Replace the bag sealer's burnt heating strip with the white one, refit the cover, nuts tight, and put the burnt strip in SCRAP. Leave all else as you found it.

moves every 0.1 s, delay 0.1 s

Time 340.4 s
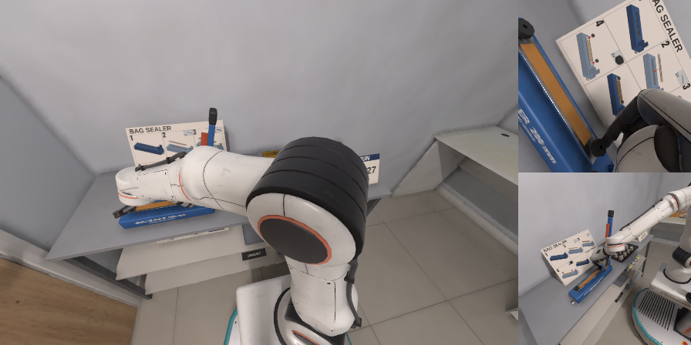C545 R431641357532594513460500592020t522539676i521600679m509562606r486557594l469556584e511536275

R486500526i500495499
R482500503i500499500
R487498487
R493498490
Rt504504500
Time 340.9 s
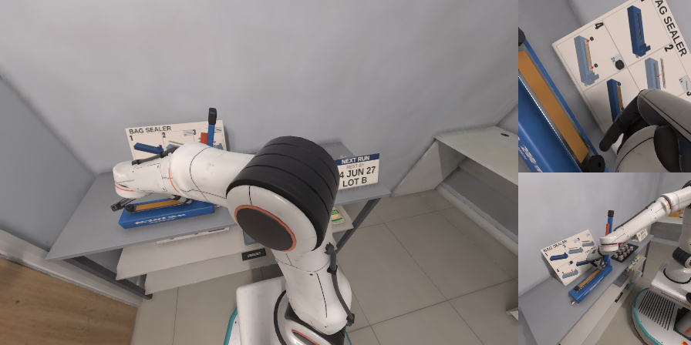C545 R425641361532594513461501592021t520536677i522594678m509562605r486557594l469556584e506538278

Rt503505499
hold
R494499501t503506499
R482498502
R484498492t504507499
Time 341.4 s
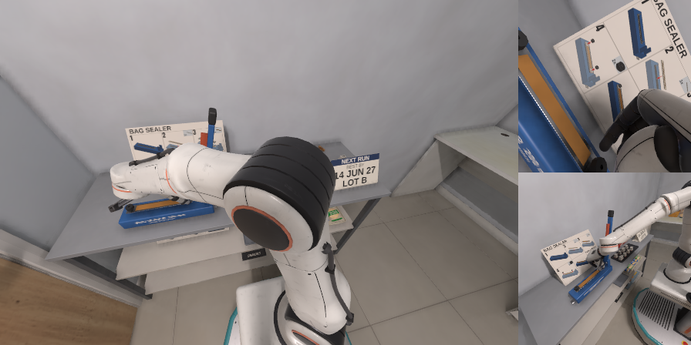C545 R423641361532594513461501592022t521535677i522594678m509562605r486557594l469556584e505539279

R502498472t503509499
R517498472t500502500
R519498497t498497500
R520500512
R529501508t498497500
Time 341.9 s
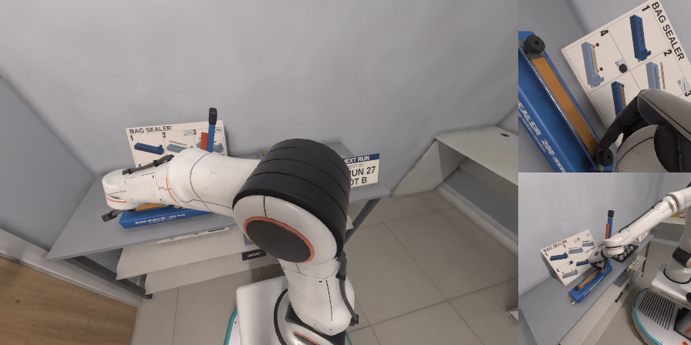C545 R425640355531594514460499591017t523541676i523596678m509562606r486557594l469556584e508537276

R524501512
R503501528i500491498
R486501527
R482500503i500499500
R480498488
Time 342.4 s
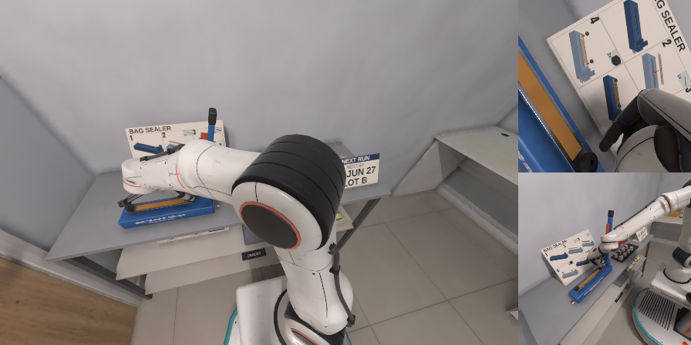C545 R428641364533594512461502592019t519537676i522593677m509562605r486557594l469556584e507538278

R474497492t505503500i500501500
R481497489t506507500
R501498473t505509499
R517498474t501504500
R521498496t499500500
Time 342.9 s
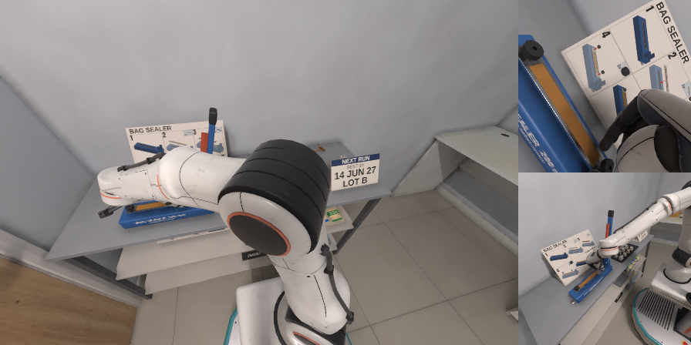C545 R422641354532594513461500592017t523540677i522594677m509562606r486557594l469556584e504539277

R523500511t498499500
R530501508i499499500
R522500512i499494500
R501498529t500499500i500492499
R485498527
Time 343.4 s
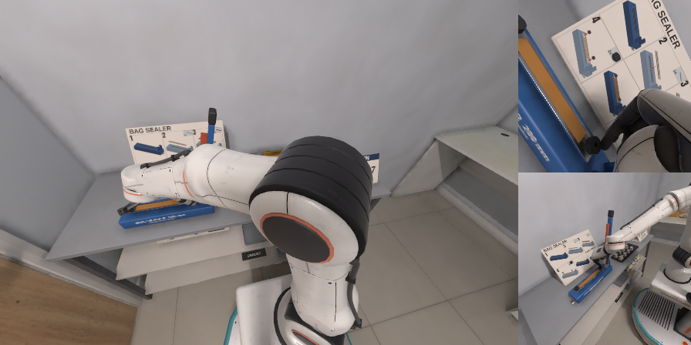C545 R431640360532594513460500592018t521539677i521595678m509562605r486557594l469556584e512536275

R482500503i500499500
R480499488
R475498492i500501500
R482498488t507507499
R501499471t506511499
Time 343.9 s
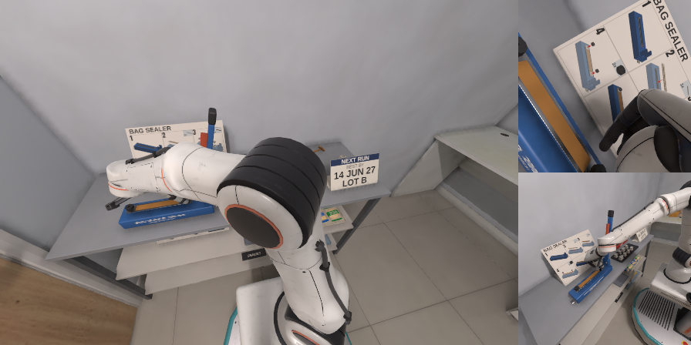C545 R420640362532594513461501592025t519532678i522594678m509562606r486557594l469556584e503539280

R517499473
R521498497t499500500
R522500511
R529502507
R521502510i499493499
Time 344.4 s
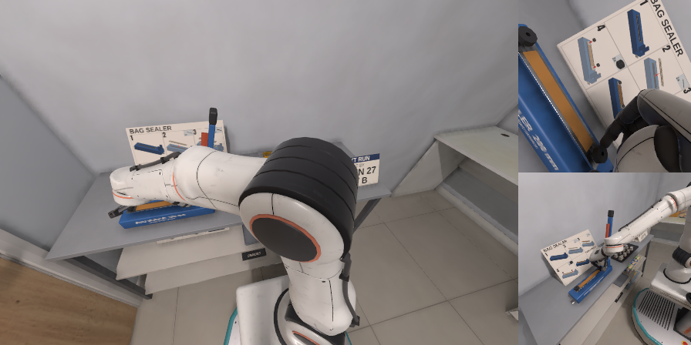C545 R429640357532594514460500592020t522539676i522600679m509562606r486557594l469556584e510537275

R500500526i500491499
R484499525i500496500
R482499501i499500500
R481499487i500501500
R475498492t504502500
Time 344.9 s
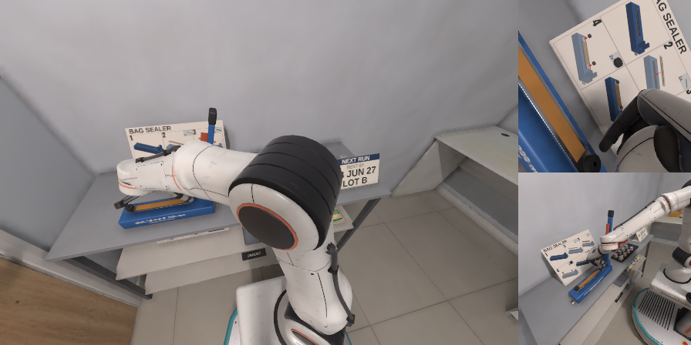C545 R426641362532594513461501592020t518536677i521593678m509562606r486557594l469556584e506538278

R482499489t505504500
R502500472t504506499
R517499474t501502500
R519497498t499500500
R521499512
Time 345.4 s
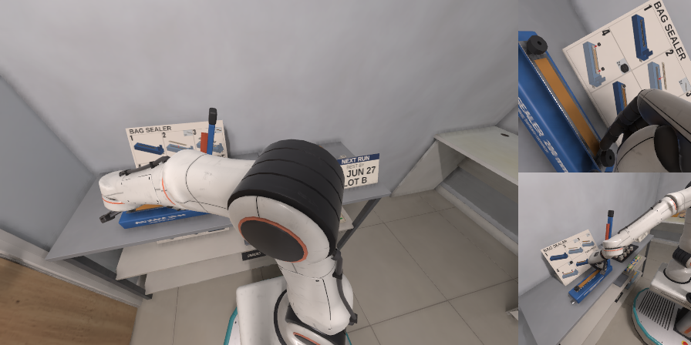C545 R424641354532594514460499592018t523539677i522596678m509562606r486557594l469556584e506538276

R530500507
R524500510i499493499
R501499527i500490499
R484499526i500496499
R482500502i499500500
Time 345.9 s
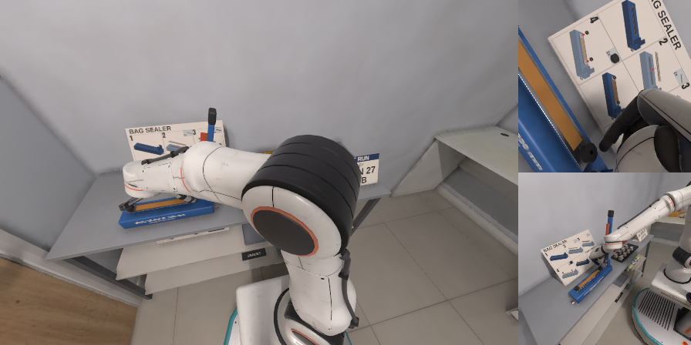C545 R430641364532594513461501592017t521539677i522593678m509562606r486557594l469556584e510537277

R488498487i500502500
R494498490
Rt504503499i500501500
R500499500
Rt504504499
R493499500
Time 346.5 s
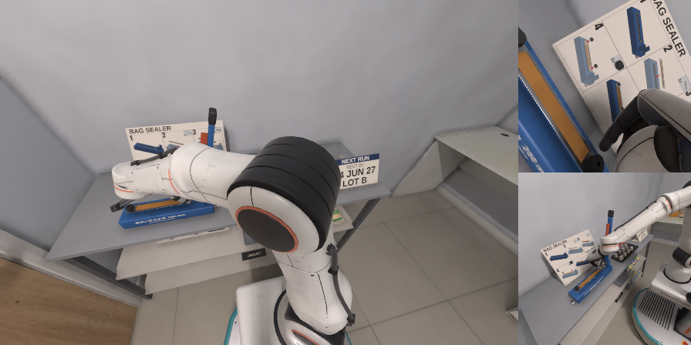C545 R425641361532594513461500592020t520536677i522594678m509562606r486557594l469556584e506538278

R481499502t503505500
R484499492t503506499
R502500472t502508499
R517499472t499502500
R519498497t498498500
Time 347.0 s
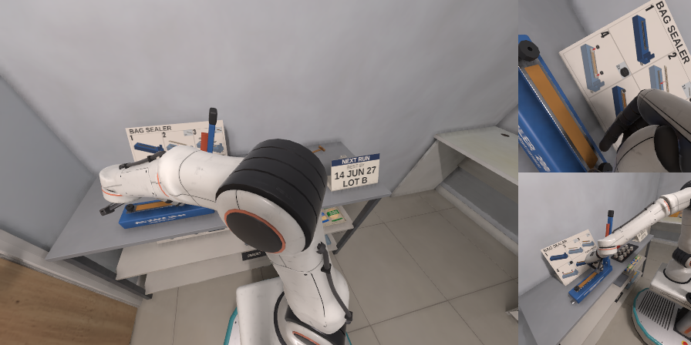C545 R421641356533594513461501592015t524541676i522594678m509562606r486557594l469556584e504539277

R521499512
R529501509t499498500
R523501512i499493499
R501500528i500491498
R485499526i500496499
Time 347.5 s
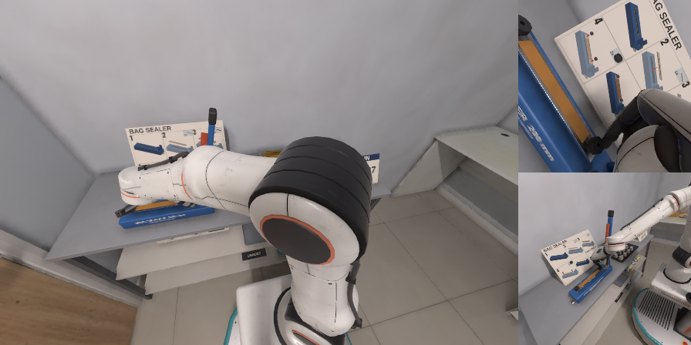C545 R431641358532594513460500592019t522539676i521597678m509562606r486557594l469556584e512536275

R482500502i500499500
R481498488i499501500
R476498493i500501500
R483499489t506506499
R502499471t507510499
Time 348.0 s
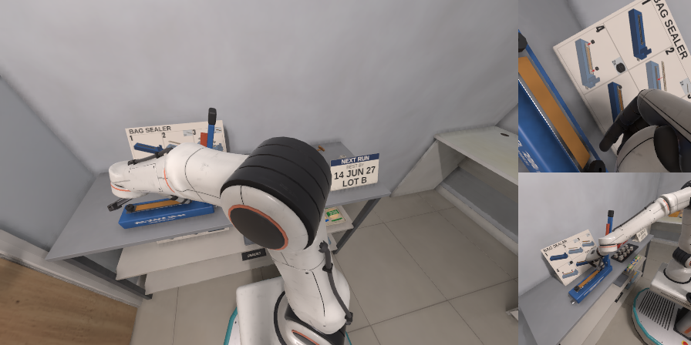C545 R422641362532594513461501592025t517531677i521594678m509562606r486557594l469556584e503539280

R518499473t502504500
R521498498t499500500
R522500512i499499500
R531501509
R524501512i498493499
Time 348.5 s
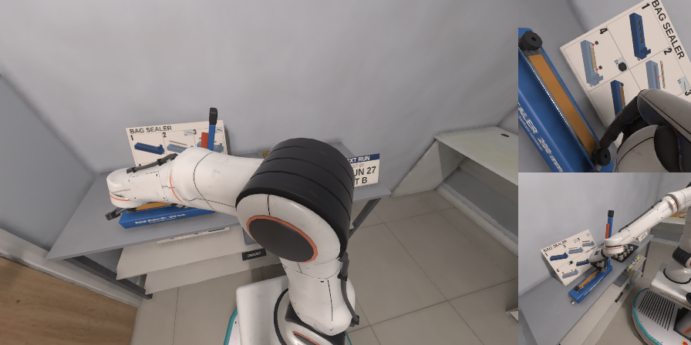C545 R427640356531594514460500591020t522540676i523599679m509562606r486557594l469556584e510537275

R501500528i500491499
R484500526i500497500
R481500502i500500501
R479497487i500501500
R473496490
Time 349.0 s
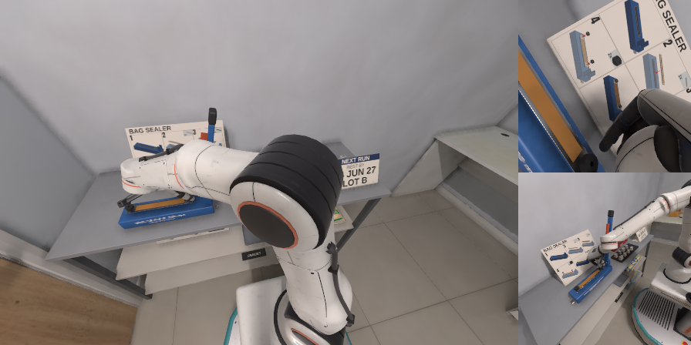C545 R427641363533594512461502592019t516538676i521594678m509562605r486557594l469556584e506538278

R481498488t507505500
R501500472t506508500
R516500476500497501500t502503500
R517499505500490501500t499500500
R512501520499485500500
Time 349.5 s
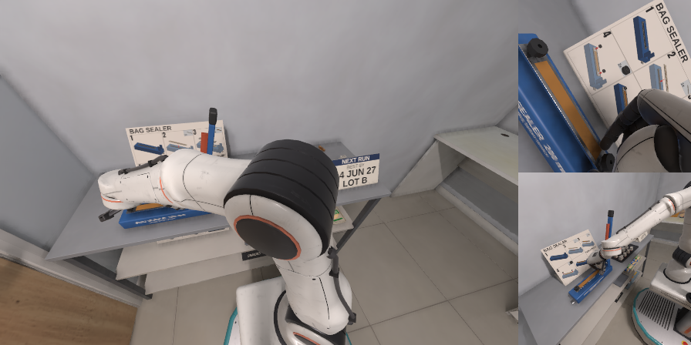C545 R423641354532594515459500591017t523540677i521595678m509562606r486557594l469556584e507538276

R507501513499485500500t498499500
R503499502500488500500
hold
hold
hold
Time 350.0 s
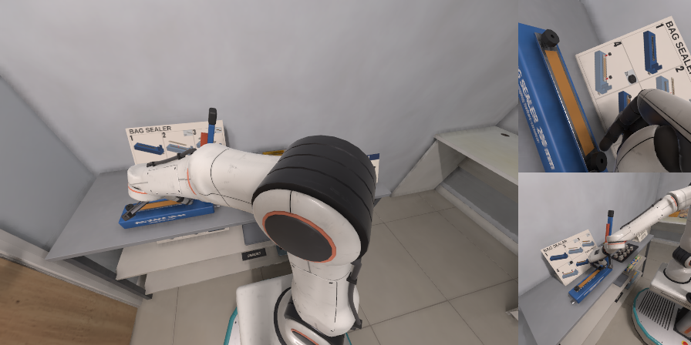C545 R425641359529594521440501580018t521539677i522595678m509562606r486557594l469556584e513536275

Rt500505500i500495500
hold
Rt500505500i500495500
Rt500500499i500494500
Rt500504499i500497499
Rt501513496i502489496m500500497r500500497l501500498
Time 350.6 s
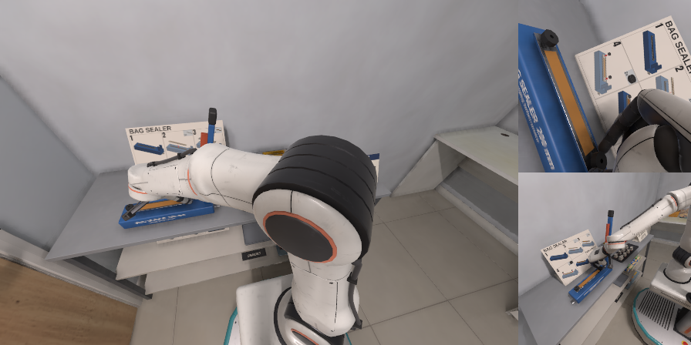C545 R426641359528594520440501580011t521543677i522589678m509562606r486557594l469556584e513536275

Rt502524493i503479492m500499495r500500496l501501496
Rt503531489i505473489m500499495r500500496
Rt503530490m500500495r500500496l501501496
Rm500500495r500500496l501501497
Rm500500496r500500496l501501497
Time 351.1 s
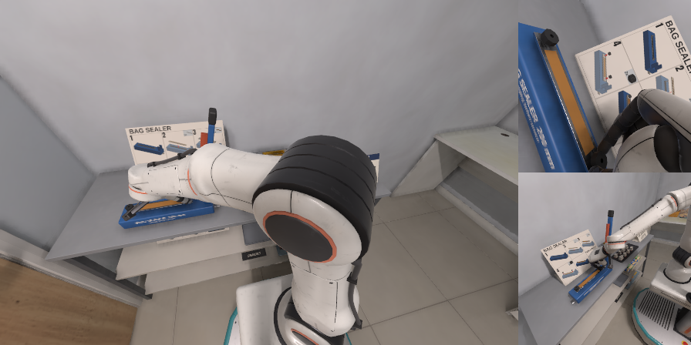C545 R426641359528594520440501580007t521545676i523586677m509561600r486557589l470557580e513536275

Rm500500496r500501496l500501497
Rm500500496r500501496l500501497
R500499500500504500500
R499499501500511501500m500500496r499501496l500501497
R499499502500516500500
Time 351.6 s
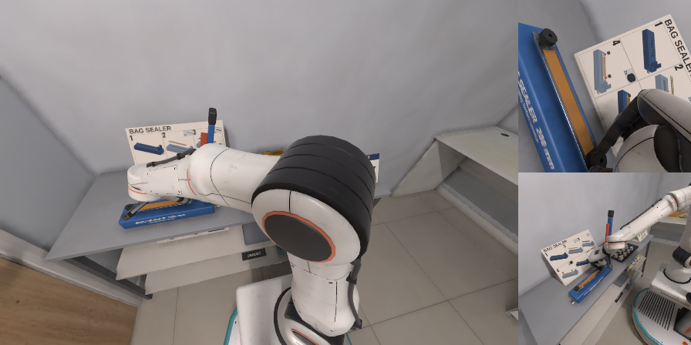C545 R426641359529594520442501582007t521545676i524586677m509562593r486558583l470558575e512536275

R500498502500518500500t505530489i503474490m500501497r499502498
R500498502500518500500
R501498501500518499500t508530489m500502499r500502499l500500499
R501498501500518499500
R501498501500518499500
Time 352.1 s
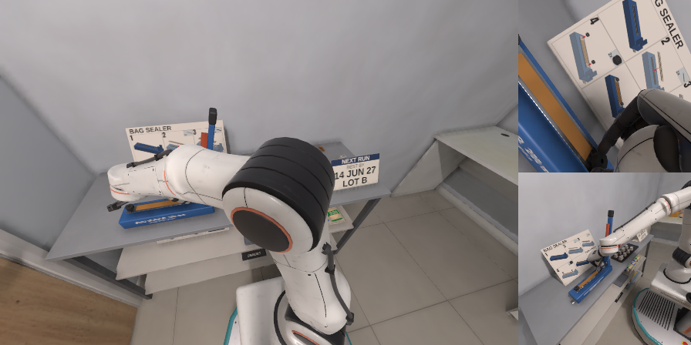C545 R426641359533594508475501597008t519545676i523586677m509563589r486560580l469559572e502540279

R501498501500514499500
R501499500500509499500t509531489
R502498500500507500500
R501499499500500500500
hold
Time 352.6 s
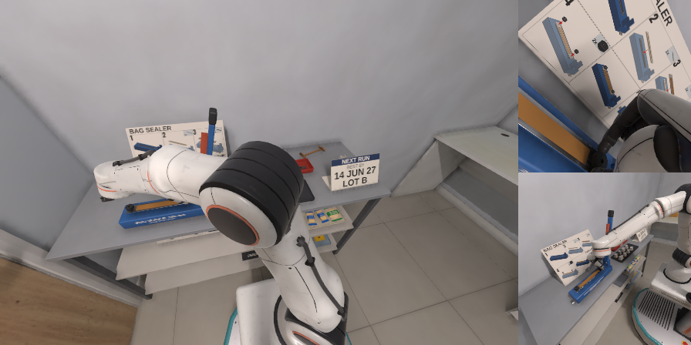C545 R426641359534594502494500600009t518545676i523586677m509564589r486560580l469559572e497542281

hold
Rt510531489i503475491
hold
Rt510528491i503477492
Rt504513497i501489497
R502498500t500499500i501500500
Rt500499500i500501500
Rt500499500i500501500
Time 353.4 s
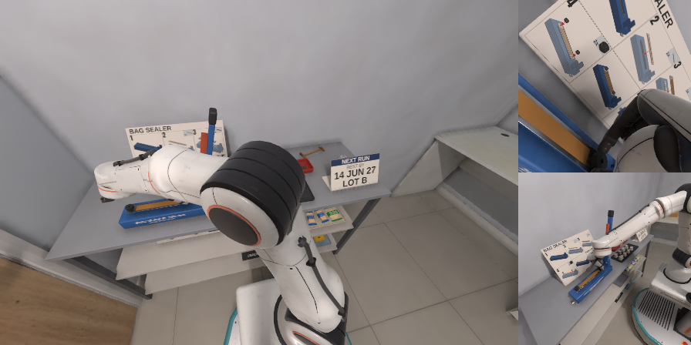C545 R426641359534594503491500600011t518543677i523587677m509564589r486560580l469559572e498542281

Rt501499500i500502500
Rt500497500i500503500
Rt502490500i500510500m500497505r500499502l501498505
Rt502492500i499509500m500499505r500497509
Rt502496500i499505500m500499512r500499507l501497509
Rr500499504
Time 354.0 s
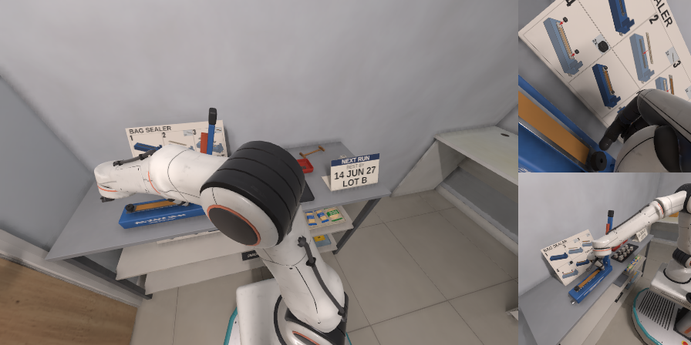C545 R426641360534594503491500600025t520534677i522598678m509562594r486558586l469557577e498542281

Rm499500508r500500503l500500504
Ri499500500l501500503
Rm500500503r500500503
R501498499m500500502r500500503l501500502
R501490499r500500503l500500501
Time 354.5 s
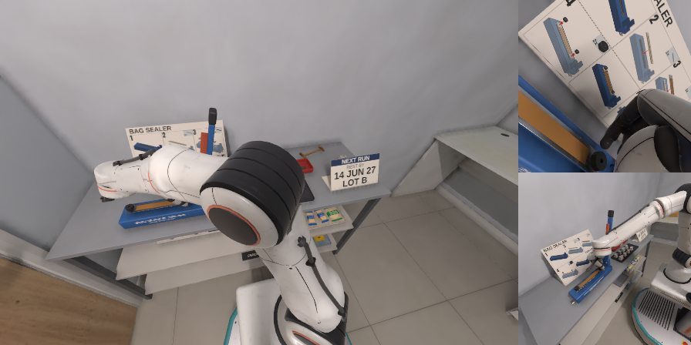C545 R426641359534594503491500600024t521535677i522598678m509562604r486558590l470556583e498542281

R502480500t501498500i500502500l500500501
R499470496500499500500t501497500r500499502
R494465489t500498500
R487466479500498500500t500495500i500505500
R482471472t500499500i500502500
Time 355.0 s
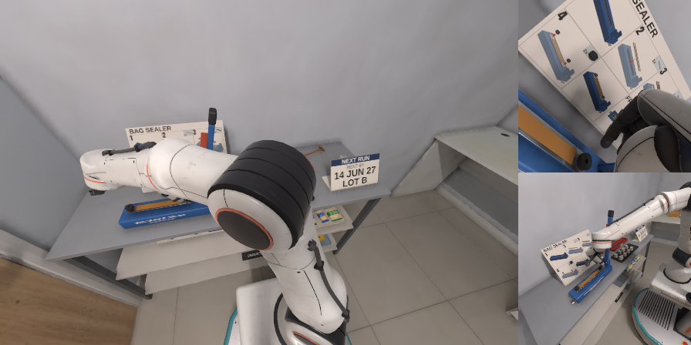C545 R424630357534594503490500600027t521532677i522600678m509562605r486557594l470556585e501540279

R480474468500498499500t500494500i500506500
R480475467
R484479473499499500500
R488485481
R494492490
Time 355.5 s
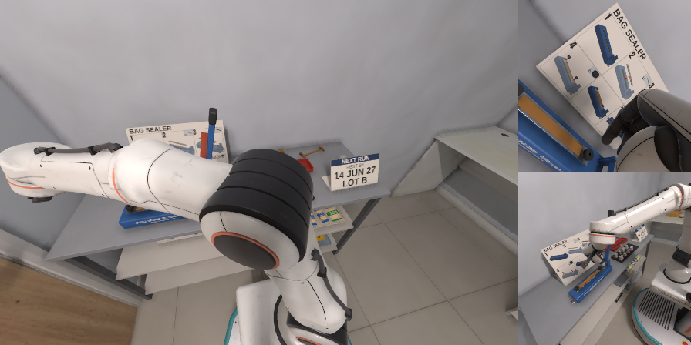C545 R413614341534594505487500599037t521526677i522607678m509562605r486557594l470556585e499540274

hold
R501499499
hold
hold
hold
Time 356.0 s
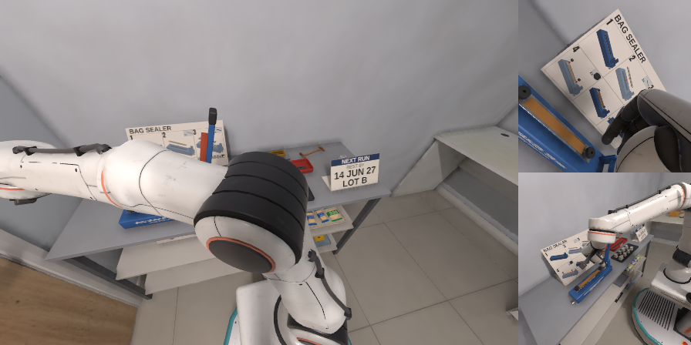C545 R412613339534594504487500599037t521526677i522607678m509562605r486557594l470556585e498540274

hold
hold
hold
hold
hold
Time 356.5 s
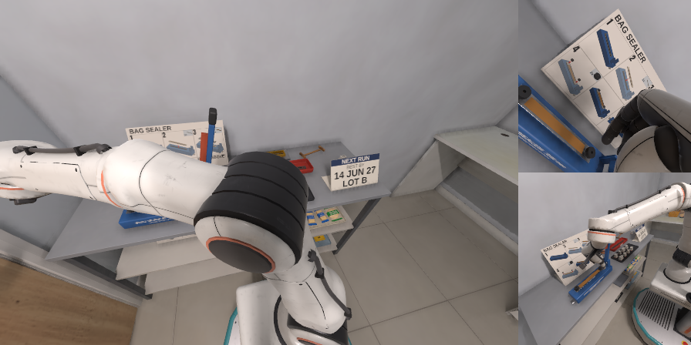C545 R412613339534594504487501599037t521526677i522607678m509562605r486557594l470556585e498540274

done
